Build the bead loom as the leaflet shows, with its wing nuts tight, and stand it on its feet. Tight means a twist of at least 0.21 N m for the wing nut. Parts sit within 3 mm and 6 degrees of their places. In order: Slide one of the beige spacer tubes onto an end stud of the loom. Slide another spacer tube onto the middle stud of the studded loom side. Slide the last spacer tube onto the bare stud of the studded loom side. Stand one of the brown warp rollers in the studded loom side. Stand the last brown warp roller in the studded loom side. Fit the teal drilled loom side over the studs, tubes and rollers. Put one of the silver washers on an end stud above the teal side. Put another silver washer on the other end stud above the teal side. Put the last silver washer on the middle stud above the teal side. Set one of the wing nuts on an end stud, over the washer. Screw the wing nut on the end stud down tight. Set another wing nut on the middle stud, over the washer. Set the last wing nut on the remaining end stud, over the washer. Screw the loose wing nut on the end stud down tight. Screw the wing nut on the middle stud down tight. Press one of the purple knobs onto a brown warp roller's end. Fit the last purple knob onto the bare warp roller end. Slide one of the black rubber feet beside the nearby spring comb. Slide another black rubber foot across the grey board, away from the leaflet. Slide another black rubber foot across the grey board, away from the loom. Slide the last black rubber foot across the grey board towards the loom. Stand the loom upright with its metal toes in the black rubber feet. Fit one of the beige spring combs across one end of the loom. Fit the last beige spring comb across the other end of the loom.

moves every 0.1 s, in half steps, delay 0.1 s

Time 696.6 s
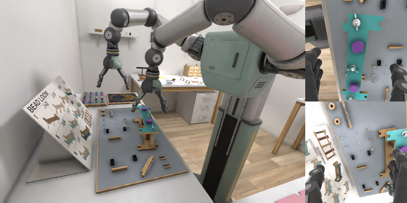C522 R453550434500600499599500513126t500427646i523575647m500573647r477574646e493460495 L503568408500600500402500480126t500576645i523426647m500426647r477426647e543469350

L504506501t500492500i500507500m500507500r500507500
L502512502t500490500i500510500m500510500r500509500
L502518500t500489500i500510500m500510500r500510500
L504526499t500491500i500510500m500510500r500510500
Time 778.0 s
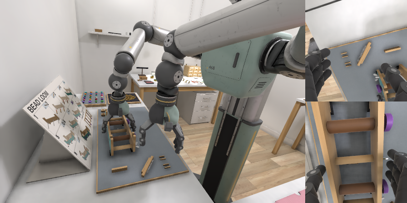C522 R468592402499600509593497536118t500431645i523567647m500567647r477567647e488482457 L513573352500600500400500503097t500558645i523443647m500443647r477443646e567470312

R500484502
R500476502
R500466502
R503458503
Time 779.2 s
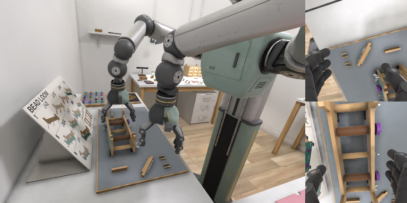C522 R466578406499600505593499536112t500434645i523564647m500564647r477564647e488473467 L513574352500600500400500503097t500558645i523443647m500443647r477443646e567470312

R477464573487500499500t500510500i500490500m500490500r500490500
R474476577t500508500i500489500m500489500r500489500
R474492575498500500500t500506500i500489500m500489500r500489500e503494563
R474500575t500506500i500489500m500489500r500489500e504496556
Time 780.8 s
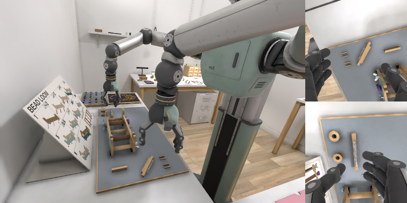C522 R443590464500600499593500536030t500472645i523520647m500520647r477520647e490486512 L513573353500600500400500503097t500558645i523443647m500443647r477443646e567470312

R502532502t500502500i500500499m500499500r500499500
R501530496t500505500
R502530498t500506498i500498499m500498499r500498499
R502528500t500501500i500501500m500501500r500501500
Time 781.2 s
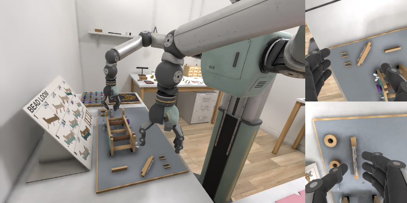C522 R443596464500600499593500536026t500476645i523520646m500519647r477519647e489489511 L513573353500600500400500503097t500558645i523443647m500443647r477443646e567470312

R502528502t500501500m500501500r500501500
R502524500t500500501
R504520499
hold
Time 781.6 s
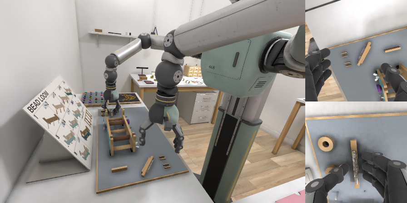C522 R443603464500600499593501536024t500478645i523520646m500519646r477519646e488492510 L513573353500600500400500503097t500558645i523443647m500443647r477443646e567470312

hold
R502500500
Rt500501500
Rt500502500i500500501m500499500r500499500
Rt500505500i500496500m500495500r500495500
Ri500496500
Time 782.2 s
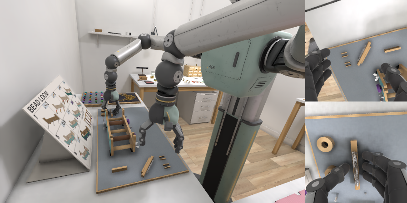C522 R442603464499600499593501536022t500479645i523520647m500518646r477518646e488493510 L513573353500600500400500503097t500558645i523443647m500443647r477443646e567470312

Rt500505500i500495500m500495500r500495500
Rt500506500i500495500m500495500r500495500
Ri500495500m500495500r500495500
Rt500506499i500495500
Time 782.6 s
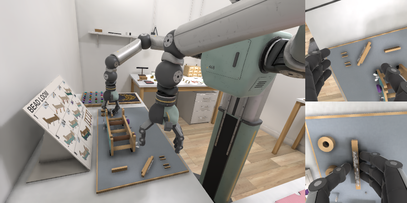C522 R442603464499600499593501536012t500482646i523514647m500512647r477512647e488493510 L513573353500600500400500503097t500558645i523443647m500443647r477443646e567470312

Rt500504499i500499500m500499500r500499500
Rt500508497i500498499m500497499r500497499
Rt500511495i500496498m500495498r500495498
Rt500512495i500495498
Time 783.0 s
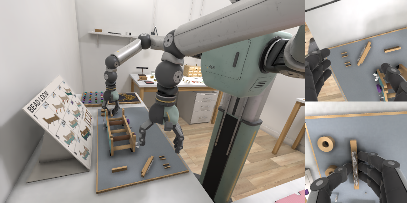C522 R442603464499600499593501536007t500485645i523512646m500510646r477510646e488493510 L513573353500600500400500503097t500558645i523443647m500443647r477443646e567470312

Rt500510496m500494498r500495498
Rt500509497
R502498500
R502492500
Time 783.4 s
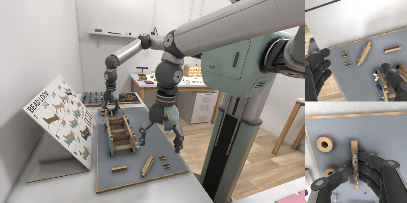C522 R443603464500600499593501536005t500487644i523511646m500510646r477510646e488493510 L513573353500600500400500503097t500558645i523443647m500443647r477443646e567470312

R502486500
R502480500
R502476500500502500500
R503470497500514498500
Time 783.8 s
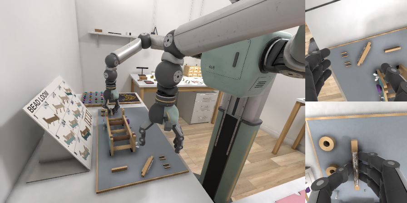C522 R442600464500600499594501535006t500487644i523511646m500510646r477510646e489491510 L513573353500600500400500503097t500558645i523443647m500443647r477443646e567470312

R503466495500524498500
R503464497500530498500
R503462497500534498500
R503460497499534496500
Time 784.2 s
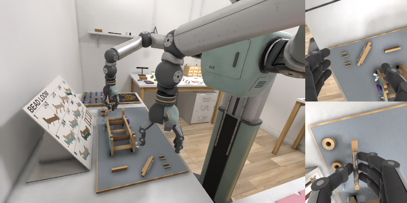C522 R443593463501600498599499514006t500487644i523511646m500510646r477510646e490489512 L513573353500600500400500503097t500558645i523443647m500443647r477443646e567470312

R505460495499534496500
R510462488501534496500
R514464479501534496500
R514466472500536498500
